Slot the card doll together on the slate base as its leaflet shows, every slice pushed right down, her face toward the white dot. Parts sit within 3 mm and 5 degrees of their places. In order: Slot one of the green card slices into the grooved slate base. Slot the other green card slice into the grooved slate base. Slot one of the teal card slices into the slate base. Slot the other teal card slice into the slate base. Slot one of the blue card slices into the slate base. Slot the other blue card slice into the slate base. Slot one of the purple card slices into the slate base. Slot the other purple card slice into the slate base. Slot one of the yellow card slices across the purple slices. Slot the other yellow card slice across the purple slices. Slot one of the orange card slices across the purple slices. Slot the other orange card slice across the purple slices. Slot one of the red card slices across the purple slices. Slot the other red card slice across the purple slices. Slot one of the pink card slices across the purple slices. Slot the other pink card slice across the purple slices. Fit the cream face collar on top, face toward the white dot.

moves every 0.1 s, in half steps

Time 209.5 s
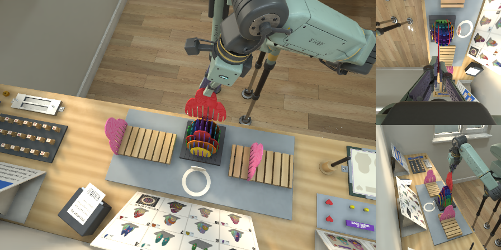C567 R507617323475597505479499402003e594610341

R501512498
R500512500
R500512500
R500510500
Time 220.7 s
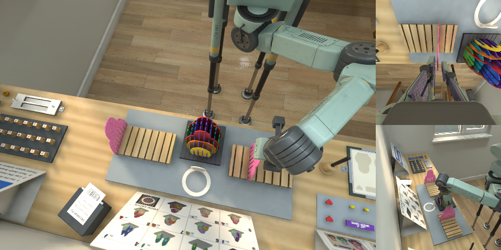C567 R547660294504597524402499520014e605623341

R498512499e500488504
R498512499e500488504
R498508499e500490504
R500504500e498494503
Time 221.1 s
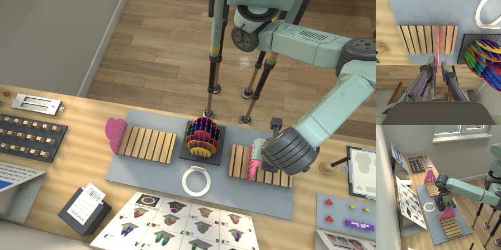C567 R546662294505597524402500521014e605621342

hold
R500500500
hold
hold
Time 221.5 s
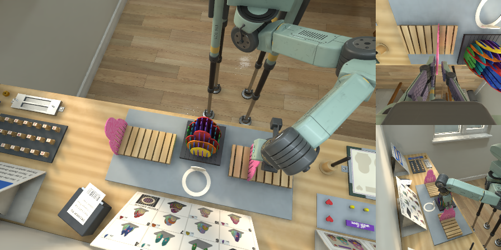C567 R546663294505597524402500521014e605620343

R500500500500500500486
hold
hold
hold
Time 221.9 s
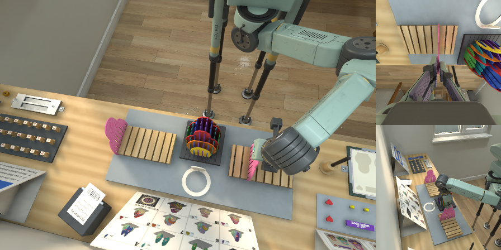C567 R546663294505597524402500521003e605620343

hold
hold
hold
hold
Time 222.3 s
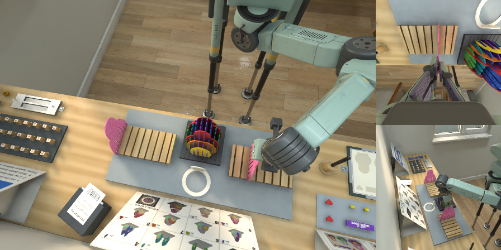C567 R546663294505597524402500521003e605620343

R500482500
R500460500
R497438501
R497428501501498498500
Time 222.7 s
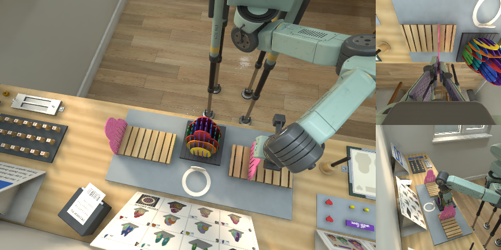C567 R546657294505597524402500521003e603618343

R500434500501490498500e481464507
R502448501500480500500e488464511
R502462501500472500500e495472516
R502470501500468500500e499478513
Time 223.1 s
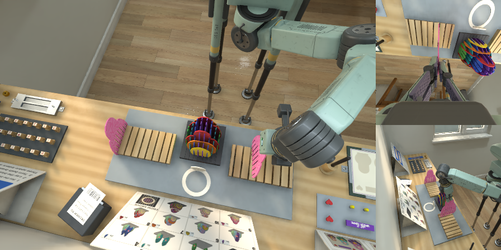C567 R546644294502597524400500509003e600611345

R502476501500466500500e499482513
R502474501500466500500e500482514
R502474501500466500500e500482514
R499474502500466500500
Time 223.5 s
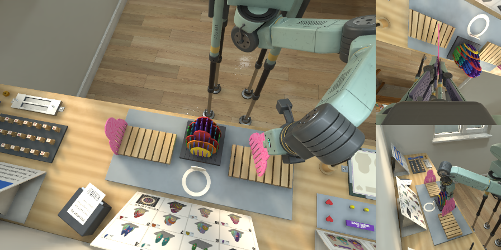C567 R546638294497597524401501485003e600607348

R499476502500466500500e504494509
R499474502500466500500e505504503
R501474503500466500500e506502506
R499474502500466500500
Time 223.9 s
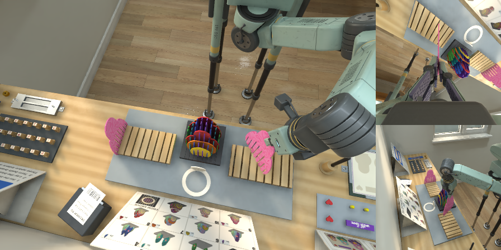C567 R546634294492597523407500464003e601606349

R498472503500466500500e504494509
R495472504500466500500e507500504
R496472507500466500500e506498506
R494472506500466500500e505498508
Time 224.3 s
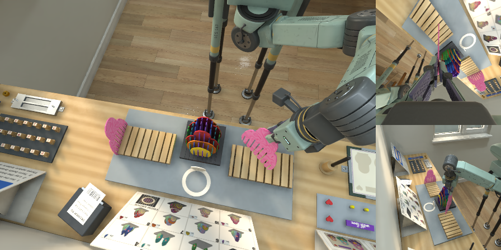C567 R546628295487597520418500442003e602605351

R493470507500464500500e504500505
R493470507502466501500e503496507
R492470509502466501500e502496508
R489470510499466502500e503498507
